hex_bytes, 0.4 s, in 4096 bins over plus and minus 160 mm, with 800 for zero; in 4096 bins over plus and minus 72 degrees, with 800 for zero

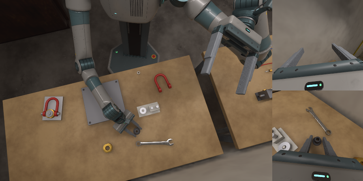R 2 1088 -16, 53 74 -41, -62 0 -79, 46. L 245 458 130, -36 7 -93, -86 -40 30, 128. Camera 1976, 0 98 22, 100 0 0

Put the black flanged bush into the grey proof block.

7FA8008048017FC800F4E800800800800800800000
